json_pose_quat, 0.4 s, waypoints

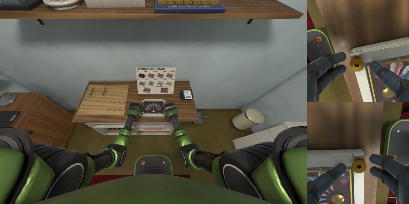R 563 -122 871, -4 -1 -100, -100 -8 4, 38, tips 0 -28 145, 12 27 147, -12 27 147. L 564 117 871, -4 1 -100, 95 -32 -4, 37, tips 0 28 146, 12 -27 147, -12 -26 146. Base. Head 0 57. Camera 128 0 1786, 53 0 -85, 0 -100 0
{"right": {"position": [0.563, -0.122, 0.871], "rotation": [0.017, 0.733, -0.680, -0.013], "gripper": 0.038, "thumb": [0.000, -0.028, 0.145], "index": [0.012, 0.027, 0.147], "middle": [-0.012, 0.027, 0.147]}, "left": {"position": [0.564, 0.117, 0.871], "rotation": [0.014, -0.813, -0.582, 0.012], "gripper": 0.037, "thumb": [0.000, 0.028, 0.146], "index": [0.012, -0.027, 0.147], "middle": [-0.012, -0.026, 0.146]}, "base": [0.000, 0.000, 0.000], "head": [-0.002, 1.001]}

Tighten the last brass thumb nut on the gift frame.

{"right": {"rotation": [0.017, 0.733, -0.680, -0.012]}, "left": {"position": [0.566, 0.117, 0.870], "rotation": [0.013, -0.813, -0.581, 0.011], "gripper": 0.038, "thumb": [0.000, 0.028, 0.145], "middle": [-0.012, -0.027, 0.146]}}
